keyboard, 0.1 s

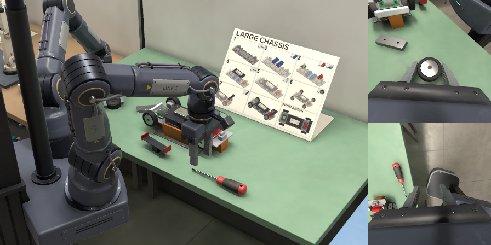R 35 884 1202, 0 100 0, -62 0 -78, 48. L -283 1085 1825, 27 60 -75, -94 0 -34, 55. Base. Camera 1101, -1 54 84, 100 1 0

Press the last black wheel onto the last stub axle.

L> x10
